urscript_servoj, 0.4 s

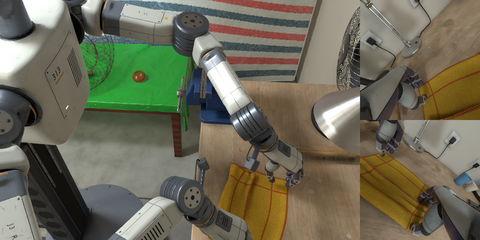R joints 59 57 -74 115 -144 74 -108, 548 -249 424, 1 0 -100, 99 -17 1, 66, tips 15 5 123, 21 84 125, 4 88 124, -13 81 122, -28 82 109. L joints 81 2 -94 63 51 -63 65, 679 -77 442, 0 0 -100, -99 12 0, 26, tips 15 -26 124, 21 -68 125, 4 -68 125, -12 -68 121, -28 -70 109. Torso joints 706. Base. Camera 508 -594 1252, -12 65 -75, 99 13 -4
servoj([1.0288, 0.9943, -1.2834, 2.0041, -2.5207, 1.2834, -1.8920]) # right
rq_move(80) # right
set_thumb([0.015, 0.005, 0.123]) # right
set_index([0.021, 0.084, 0.125]) # right
set_middle([0.004, 0.088, 0.124]) # right
set_ring([-0.013, 0.081, 0.122]) # right
set_little([-0.028, 0.082, 0.109]) # right
servoj([1.4186, 0.0389, -1.6445, 1.0936, 0.8858, -1.0914, 1.1346]) # left
rq_move(185) # left
set_thumb([0.015, -0.026, 0.124]) # left
set_index([0.021, -0.068, 0.125]) # left
set_middle([0.004, -0.068, 0.125]) # left
set_ring([-0.012, -0.068, 0.121]) # left
set_little([-0.028, -0.070, 0.109]) # left
set_torso([0.706])
set_base([0.000, 0.000, 0.0000])

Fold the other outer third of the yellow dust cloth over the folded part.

servoj([1.0255, 0.9957, -1.2853, 2.0048, -2.5261, 1.2814, -1.8889]) # right
rq_move(190) # right
set_thumb([0.016, 0.035, 0.121]) # right
set_index([0.021, 0.071, 0.124]) # right
set_middle([0.004, 0.077, 0.124]) # right
set_ring([-0.013, 0.077, 0.122]) # right
set_little([-0.028, 0.078, 0.109]) # right
servoj([1.4183, 0.0384, -1.6443, 1.0913, 0.8864, -1.0902, 1.1329]) # left
set_middle([0.004, -0.068, 0.126]) # left
set_little([-0.028, -0.069, 0.109]) # left
